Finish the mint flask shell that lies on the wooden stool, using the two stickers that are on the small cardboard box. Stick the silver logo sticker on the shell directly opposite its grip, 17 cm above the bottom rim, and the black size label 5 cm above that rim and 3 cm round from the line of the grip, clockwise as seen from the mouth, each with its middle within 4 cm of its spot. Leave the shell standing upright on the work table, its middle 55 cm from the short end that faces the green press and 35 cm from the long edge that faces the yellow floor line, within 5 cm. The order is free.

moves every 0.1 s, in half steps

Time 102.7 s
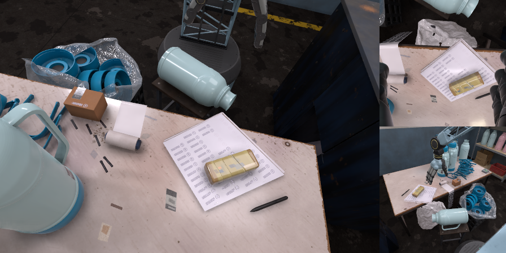C558 R534574366500600500598500481152t500408676i530590678m500590678r470590678e522448466

hold
Ri500503499r500503499
Ri500513494r500513494
Ri500520490r500520490
Ri500528482r500528482
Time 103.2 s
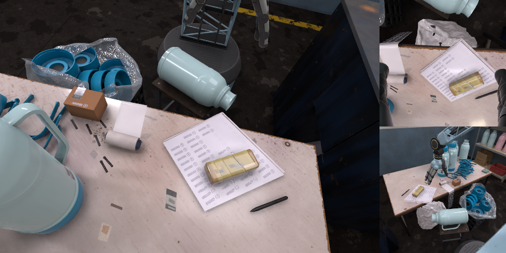C558 R534574366500600500598500481152t500408676i530605672m500590678r470605672e522448466

Ri500522485r500522485
Ri500515489r500515489
Ri500508494r500508494
hold
hold
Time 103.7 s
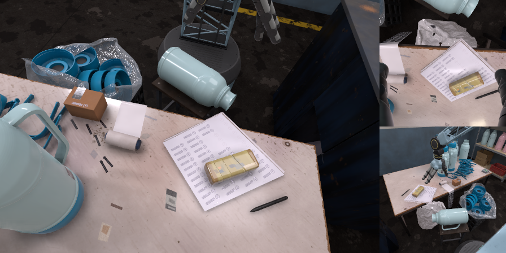C558 R534575366500600500598500481152t500407676i530624657m500590678r470624657e522448466

R492502499500504500500t500504500m500497500
R479508498500510500500t500507500m500493500
R461514495500518500500t500510500m500490500
R447518492500526500500t500511500m500489500
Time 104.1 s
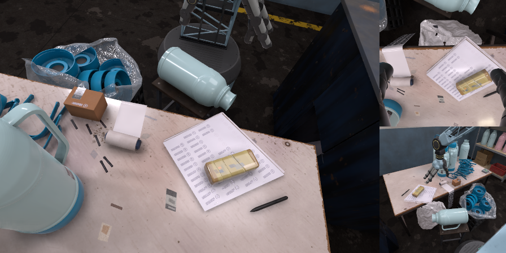C558 R528577366500600500596500472142t500416676i530624658m500581679r470624658e521448465

R436522492500530500500t500510499m500489499
R428524491500534500500t500508499m500489499
R425526489500536500500t500506499m500490499
R422526491500538500500t500506500m500490500
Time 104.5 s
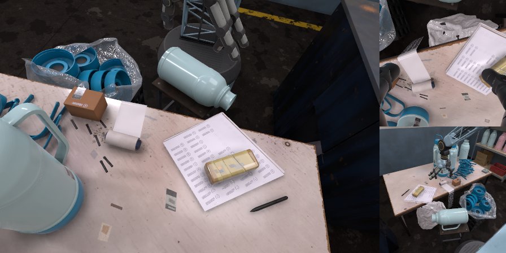C558 R513582363500600500586500449120t500425676i530624658m500568678r470624658e517452462

R424526491499538502500t500507500m500489500
R424526491499536502500t500508500m500488500
R425526489499536502500t500509500m500488500
R423528489500536500500t500509500m500488500
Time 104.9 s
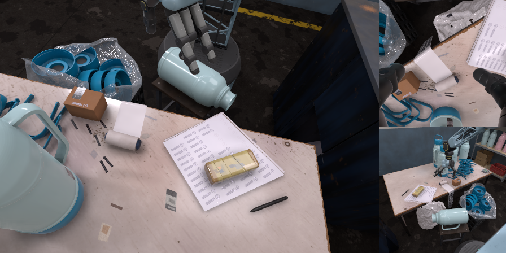C558 R497587361500600500568500427098t500433676i530624658m500555678r470624658e512456459

R425528489498536499500t500509500m500488498
R424528491499538502500t500509500m500488492
R424526491499538502500t500509500m500489487
R425526489500536500500t500509500m500489485
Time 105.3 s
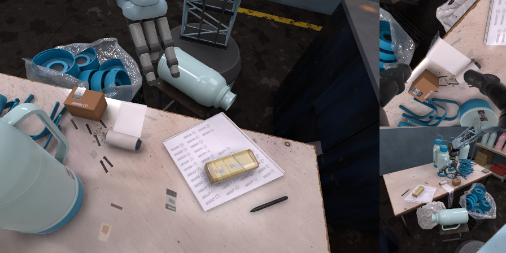C558 R483593359500600500549500413076t500442676i530624658m500540671r470624658e507462454

R423526489499536502500t500509500m500490490
R425526489499536502500t500510496m500490494
R426528490499536502500t500511491m500490498
R422528491497536501500t500512486m500490499
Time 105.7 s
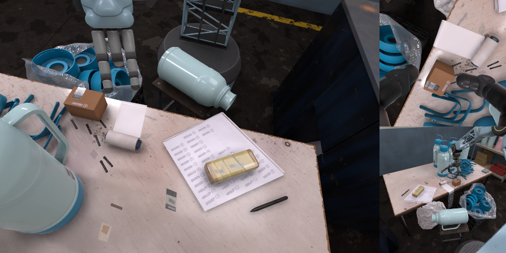C558 R465599357500600501521501402048t500455671i530624658m500527660r470624658e502470450

R419534487498536499500t500511485m500495500
R416542484500536500500t500510489m500495500
R416554479499534502500t500508494m500496500
R420562475499530502500t500507498
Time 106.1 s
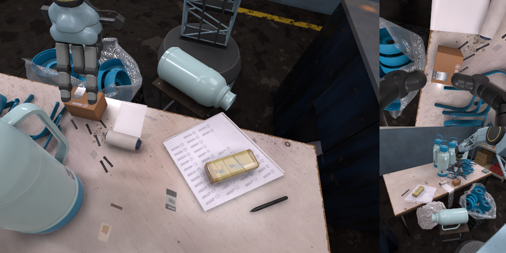C558 R447609353500600501495501400030t500468657i530624658m500521660r470624658e495482444

R426562475499524502500t500506500
R436560477499518502500t500505501
R448552479497514501500t500506501
R458544481497510501500
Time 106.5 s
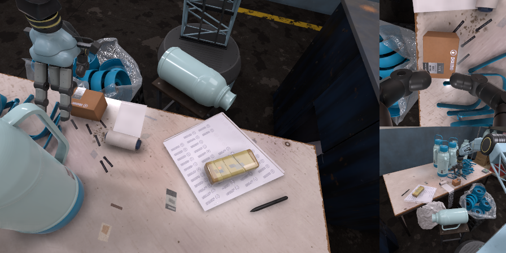C558 R434620348501600500481501402023t500474658i530624658m500520660r470624658e488499438

R467534485499508502500t500505500
R478524489499506502500t500501499m500498499
R488514493t500502499i500499501m500495498r500499501
R494506498t500502500i500501499m500500501r500501499
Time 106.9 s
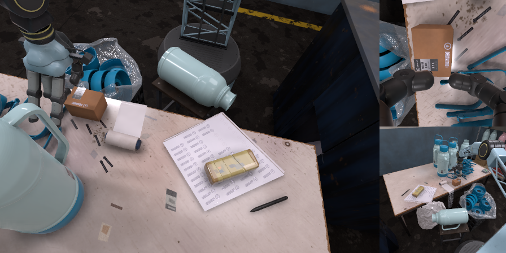C558 R430625346500600501478501402017t500476657i530623658m500517659r470623658e485508436

Rt500501500i500500499m500499500r500500499
R500498500t500501500i500502498m500503501r500502498
Rt500501500i500503497r500503497
R501510496t500497500m500505500
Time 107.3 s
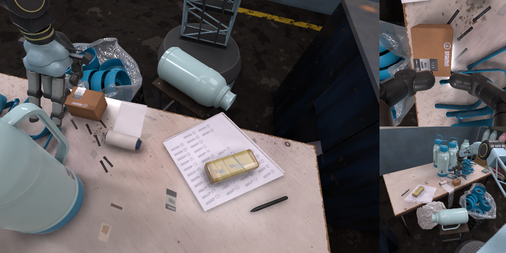C558 R430625346500600500478500402018t500478658i530622660m500519660r470622660e485508436

R504524491503498499500m500504500
R504540484507496498500
R506550481509496499500
R506550485507496498500
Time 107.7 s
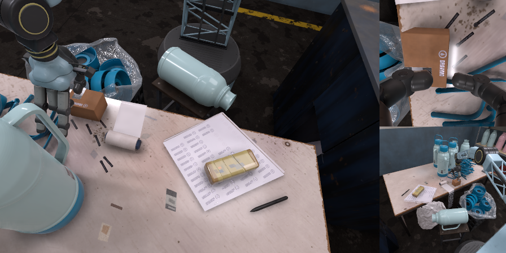C558 R431634343501600505480505402024t500475658i530622659m500523660r470622659e485519432

R504542491504498500500
R500532496
R501522496
R501516498500500500500
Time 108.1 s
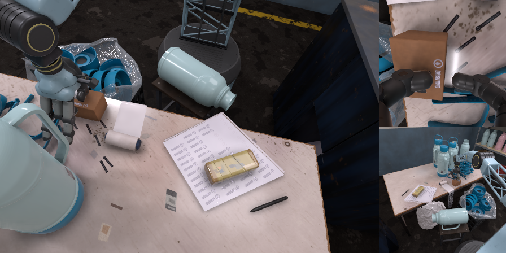C558 R432640342501600507481507402025t500475658i530622659m500523660r470622659e485527430

R500512500
R500508500
hold
Rt500500501
hold
Rt500501501i500503497r500503498
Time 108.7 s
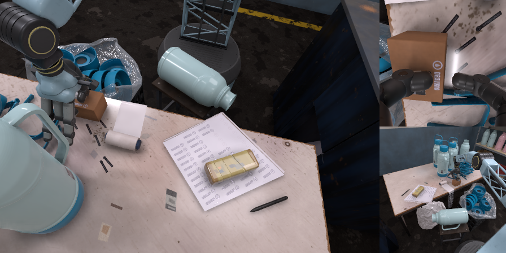C558 R432641342501600507481507402024t500475657i530622659m500523660r470622659e485529430

Rt500505501m500496500
Rm500495500
Ri500503497
Rt500503500m500495500
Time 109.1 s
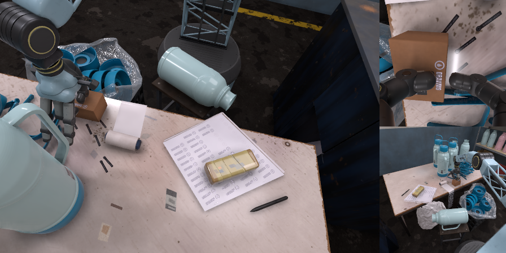C558 R432641342501600507481507402016t500479657i530621660m500519660r470624657e485529430

Rt500498500m500495500
Rm500495500
Rt500499500i500503497m500499499r500499501
Rt500502499i500500499m500498498r500495505
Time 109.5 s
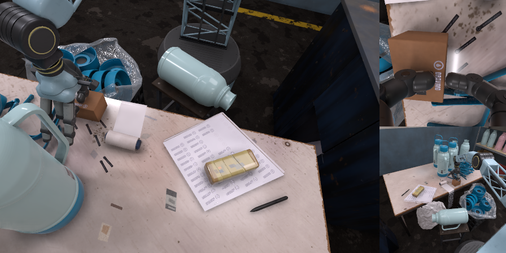C558 R432641342501600507481507402013t500478657i530621660m500514660r470624657e485529430

Ri500496504m500498498r500493506
Rt500504499i500493505m500496498r500493506
Ri500493505m500497499r500492506
Rt500503500i500492505m500497499r500492506
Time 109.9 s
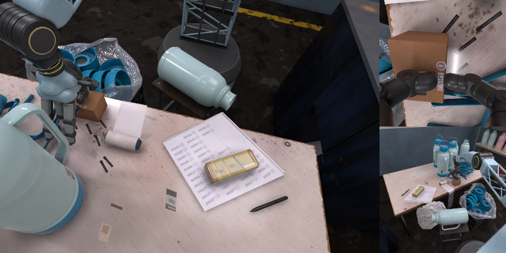C558 R432641342501600507481507402007t500481656i530613667m500511658r470616664e485529429

Ri500492505m500498500r500492506
Rt500502501i500492505r500492505
Rt500503500i500492505m500497499r500492505
Ri500492504r500493504
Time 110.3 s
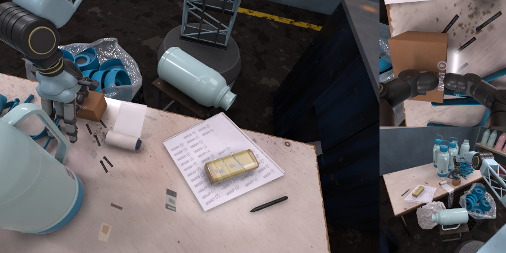C558 R432641342501600507481507402005t500483656i530603673m500511658r470606671e485529429

Rm500496499r500493504
Ri500496502r500494503
Ri500496502r500495502
Rt500503500i500496502r500496502
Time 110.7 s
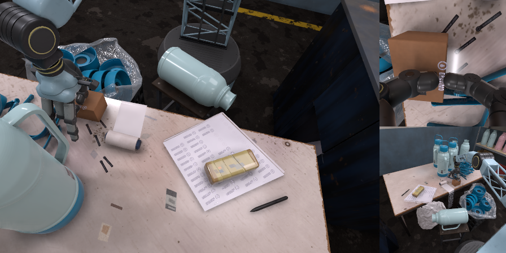C558 R432641342501600507481507402005t500483657i530597675m500511659r470599674e485529430

Rm500495498r500496502
hold
hold
Ri500502499m500496499r500500499
R500502500t500502500i500505497m500497499r500504498
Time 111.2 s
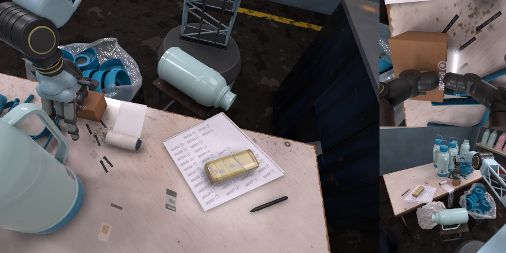C558 R432641342501600507481507402004t500483657i530595676m500511659r470596676e485529430

R500500500t500501500i500509495m500498499r500508496
Ri500510494r500511495
R500498500i500510494r500510494
R500496500i500509495m500499500r500509494
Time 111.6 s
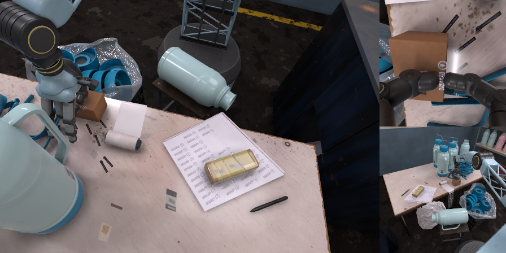C558 R432641342501600507481507402004t500483657i530607670m500511659r470607670e485528430

Ri500508496r500507495
Ri500507496r500507496
Ri500505497r500505496
Ri500503497r500504497
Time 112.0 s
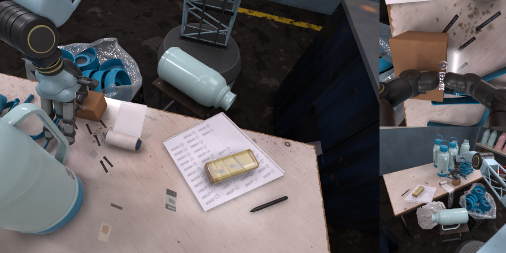C558 R432641342501600507481507402004t500483657i530616665m500511660r470615665e485528430

Ri500502498r500504496
R500498500i500502498
R500494500i500501499
R499490502
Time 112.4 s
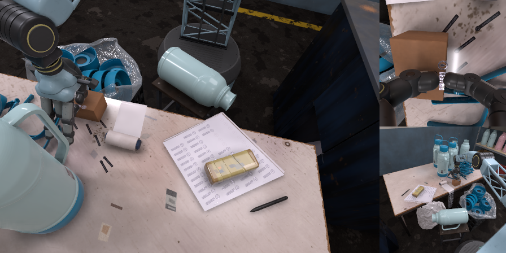C558 R432640342501600507481507402004t500483657i530617663m500511660r470614666e485528430

R499484502r500506495
R500480500
R500478500
R501476503
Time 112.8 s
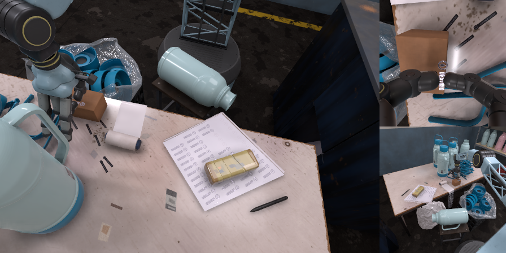C558 R432636342501600507481507402004t500483657i530616663m500511660r470615665e485525430

R502470507
R502474507
hold
hold
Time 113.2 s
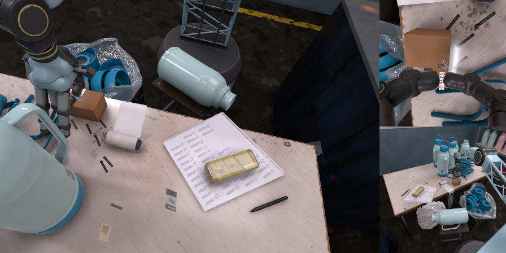C558 R432632343501600506481507402004t500483657i530616663m500511660r470615665e486520431

hold
R502496501500498500500
R505490509501494496500
R510480519502490494500
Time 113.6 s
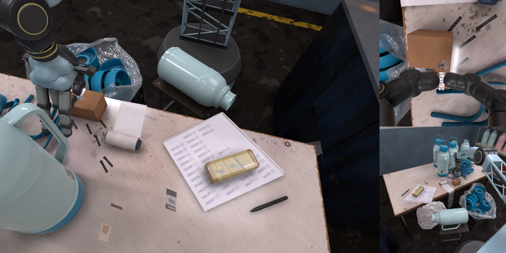C558 R433631344503600507484508402004t500483657i530616663m500511660r470615665e485520431

R518470531504484491500
R528466537503480488500
R543472543503476486500
R557482546504474484500
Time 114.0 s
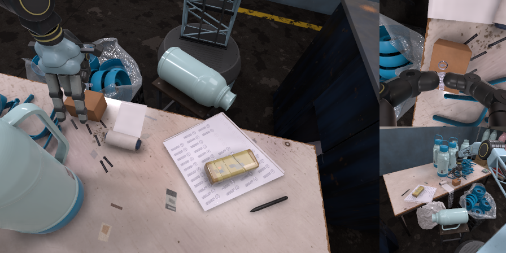C558 R440625352509599510500510400004t500483657i530616663m500511660r470615665e485508436

R567490548505474483500
R569496549507474483500
R571498548507474483500
R572498546507474483500
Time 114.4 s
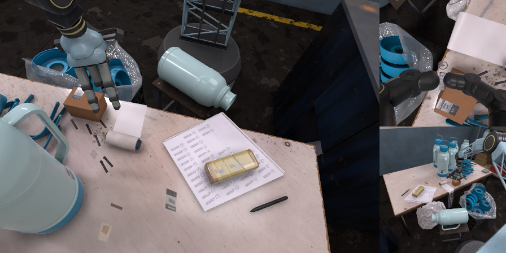C558 R454624362517597516520512403004t500484657i530616663m500511660r470615665e485498440

R571500548505474483500
R573502548505474483500
R578508548507474483500
R578512548507474483500
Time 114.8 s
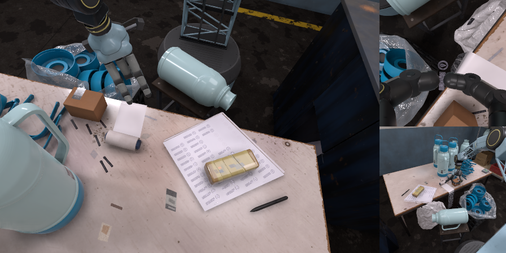C558 R470625373524594523540512409004t500484657i530616663m500511660r470615665e486491443

R580520549507474483500
R580526549505474483500
R582534548505476483500
R580538547506478485500
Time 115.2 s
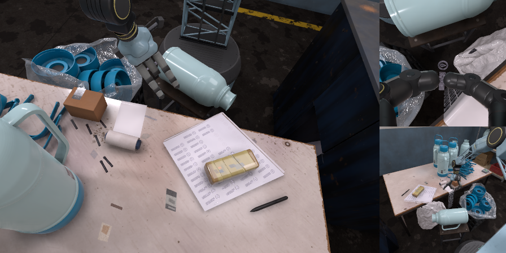C558 R487631383530590531557509419004t500484657i530616663m500511660r470615665e487489444

R579542544505478487500
R577546544503478486500
R576548543503480486500
R574548542503482488500
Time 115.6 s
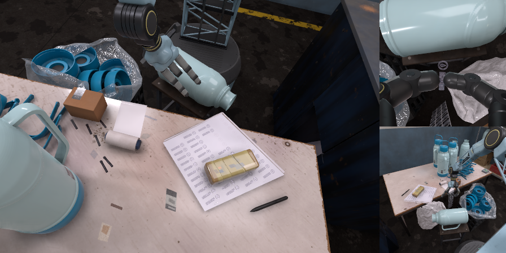C558 R502639392532587538569506428004t500484657i530616663m500511660r470615665e488492441

R569544538504482491500
R562538533504484491500
R552532527502486490500
R540526524501490492500
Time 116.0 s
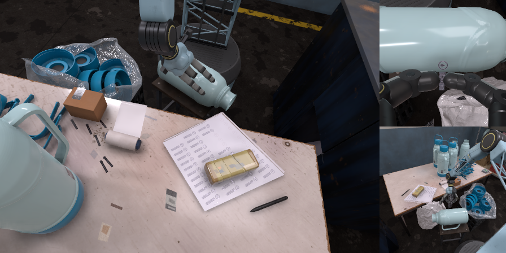C558 R516648399534583544578502437004t500484657i530616663m500511660r470615665e490497438

R529518518502492494500
R523514513501494496500
R513508505
R506502502
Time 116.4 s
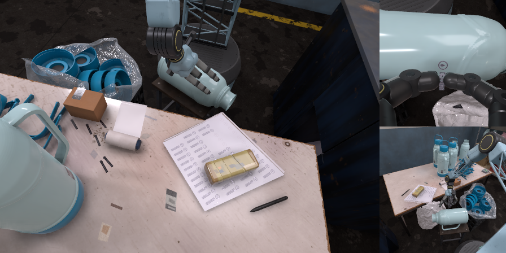C558 R520651402534582546580500440004t500484657i530616663m500511660r470615665e490499436

hold
hold
R504514506
R510526513
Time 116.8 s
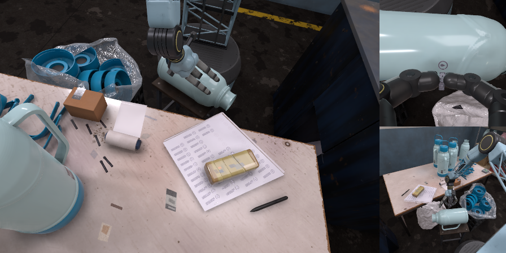C558 R520653403534582546580500440004t500484657i530616663m500511660r470615665e490500436

R512532513
R511526511
R509520510
R505514509
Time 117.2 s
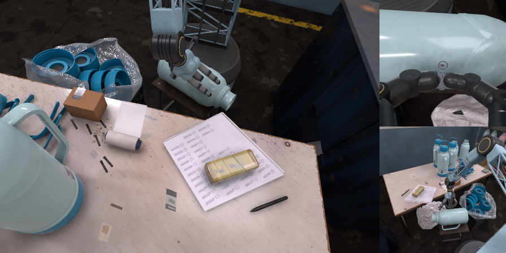C558 R523658405534582546580500440004t500484657i530616663m500511660r470615665e490503434

R504510506
R502508505
hold
hold
hold
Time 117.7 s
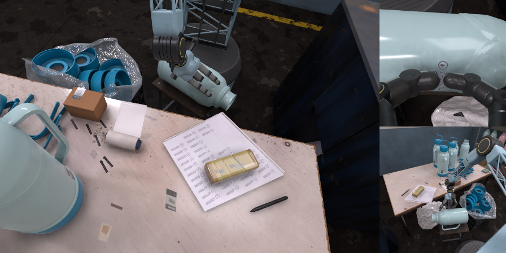C558 R523659406534582546580500440004t500484657i530616663m500511660r470615665e490504434

R502502501
hold
hold
R500500500
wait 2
R499502502
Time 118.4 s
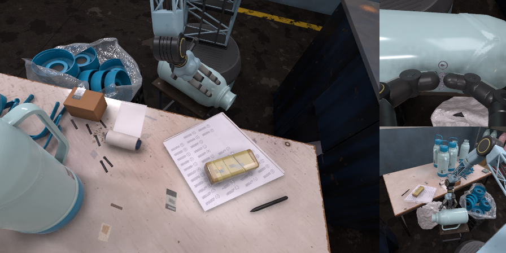C558 R523660406534582545580500440004t500484657i530616663m500511660r470615665e490504434

R501502503
hold
hold
R500500500
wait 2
R500502500
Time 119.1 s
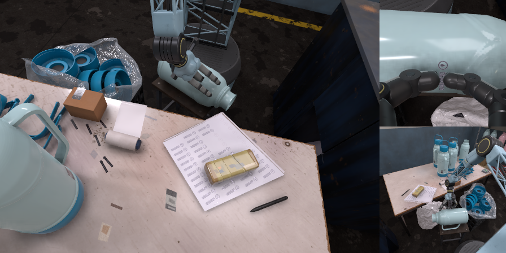C558 R523660406534582545580500440004t500484657i530616663m500511660r470615665e490504434

R502504501
hold
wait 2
R499500502
R501502503
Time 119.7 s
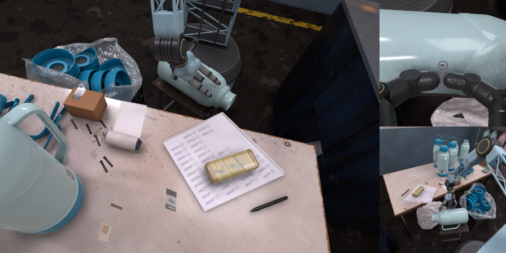C558 R524661406534582545580500440004t500484657i530616663m500511660r470615665e490505434

hold
hold
hold
R499502502
hold
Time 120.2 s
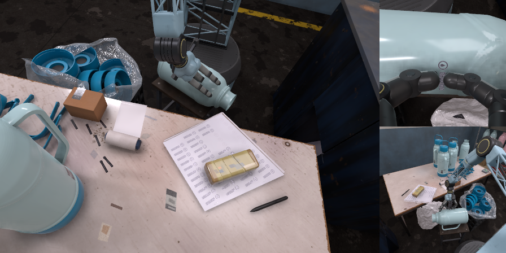C558 R524661407534582545580500440004t500484657i530616663m500511660r470615665e490505434

R501502503
hold
hold
hold
R497504497
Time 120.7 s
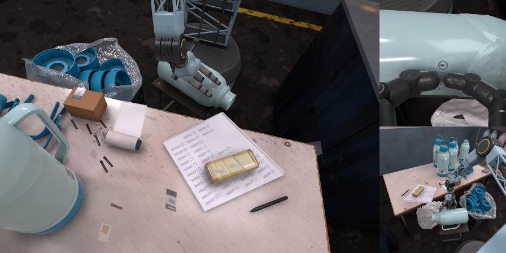C558 R524661407534582545580500440004t500484657i530616663m500511660r470615665e490505434

R496508494
R498508495
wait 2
R499502502
R501504503i500499501m500498499
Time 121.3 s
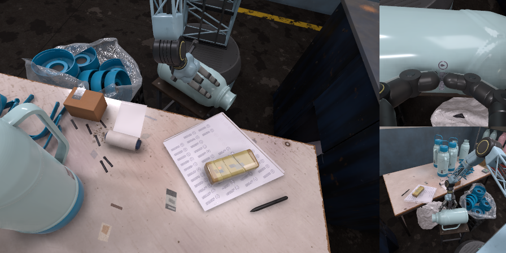C558 R523662406534582545580500440004t500484657i530616663m500511660r470615665e490506433

Rr500504497
Rt500501500
Ri500498501r500503497
Ri500498501r500501499
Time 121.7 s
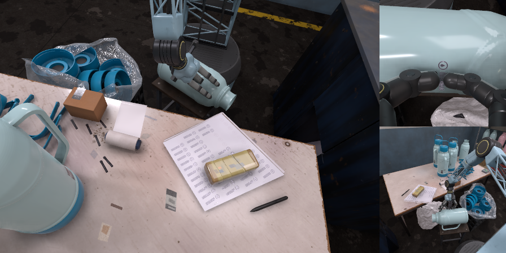C558 R523662406534582545580500440004t500484657i530615665m500511659r470618663e490506433

hold
R501502503i500502499m500499500r500502498
R499502502t500499500i500507495m500503500r500504496
Rt500498501i500509493m500505501r500506495
Ri500508493m500506501
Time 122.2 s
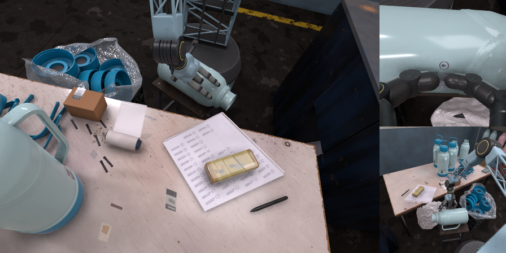C558 R523663406534582545580500440005t500484657i530619661m500512659r470621660e490506433

R502500501t500497501
Rm500505501
Rt500497501
hold
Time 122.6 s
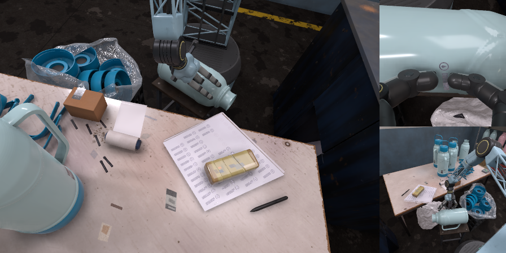C558 R523663406534582545580500440011t500482657i530624657m500517659r470625657e490506433

Rm500503501
Rt500498502
hold
Rt500499501
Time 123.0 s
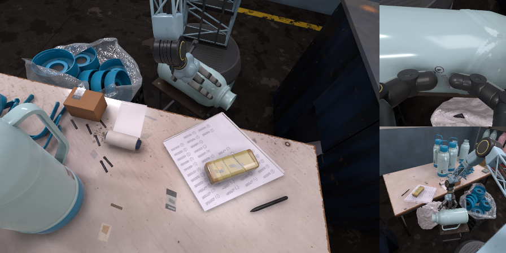C558 R523662406534582545580500440014t500481658i530624657m500518660r470625657e490506433

Rt500502500i500498502m500497499r500499501
Rt500504499i500495505m500494498r500494505
Rt500504498i500493506m500493497r500491508
Rt500502499i500492506m500497499
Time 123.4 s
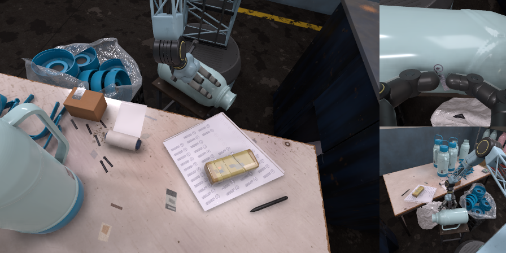C558 R523663406534582546580500440007t500483657i530621660m500514658r470620661e490506433

Rt500501500i500492506r500492506
R498498499i500492506r500496503
Rt500499501i500509493m500502502r500509492
hold
